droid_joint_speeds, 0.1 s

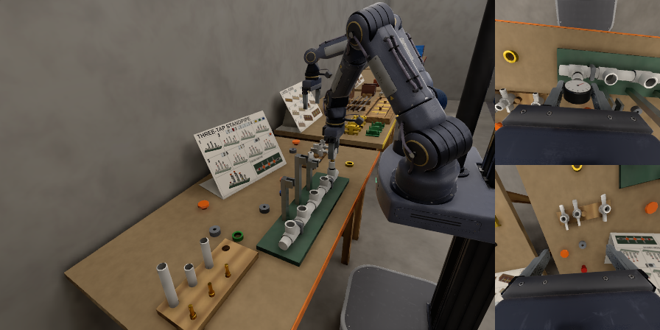R joints 27 32 24 76 -33 75 16, 521 -360 281, 0 0 -100, 23 97 0, 110. L joints -43 49 0 105 -21 42 55, 350 -72 158, 0 0 -100, 11 99 0, 51. Torso joints 593. Base. Camera 173 936 628, 45 -77 -45, -88 -46 -9

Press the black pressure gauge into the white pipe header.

[0.00, 0.00, 0.00, 0.00, 0.00, 0.00, 0.00, 0.00, 0.01, 0.07, -0.02, -0.01, -0.01, -0.06, 0.00, 0.64, 0.000, 0.000, 0.000, 0.00]
